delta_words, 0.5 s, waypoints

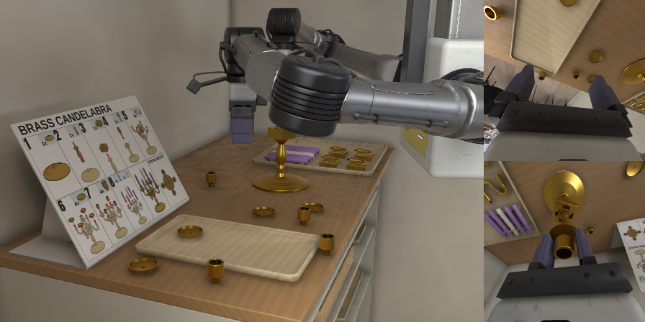R 112 186 1448, 0 100 0, -41 0 -91, 37. L 5 229 1072, 0 100 0, 6 0 100, 94. Base. Camera 1321, 0 26 97, 100 -1 0

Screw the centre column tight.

R away 1 ccw 32 close 13 L right 0 B500500500
